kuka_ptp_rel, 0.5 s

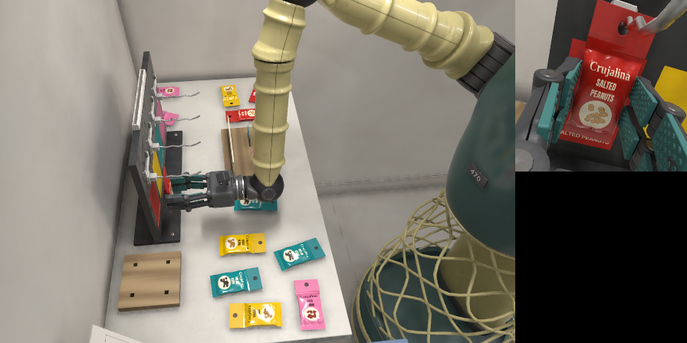R joints 120 11 12 115 6 86 -16, 850 -234 135, 98 -18 -1, -18 -98 -1, 46. Torso joints 605. Base. Camera 836 439 951, -19 -63 -75, -96 28 0

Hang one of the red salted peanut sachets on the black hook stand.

PTP_REL {A1 -0.13, A2 0.00, A3 -0.01, A4 -0.05, A5 -0.02, A6 0.06, A7 0.04}
GRIP(69.7)
